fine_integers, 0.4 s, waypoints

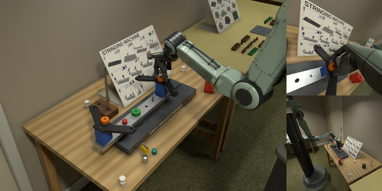R 599 154 187, 0 0 -100, 98 -19 0, 2, tips 3 41 149, 37 70 151, 8 54 83, -13 51 74. Base. Camera -418 601 895, 76 -27 -59, -33 -94 1
59927,15430,18697,24175,19995,-9,188,293,4119,14907,3716,7049,15084,835,5385,8347,-1337,5059,7410,0,0,0

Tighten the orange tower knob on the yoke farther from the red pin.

59891,15408,18677,24184,19990,-29,0,1706,4281,14719,2632,6649,14806,834,5381,8265,-1333,5057,7332,6,0,-6
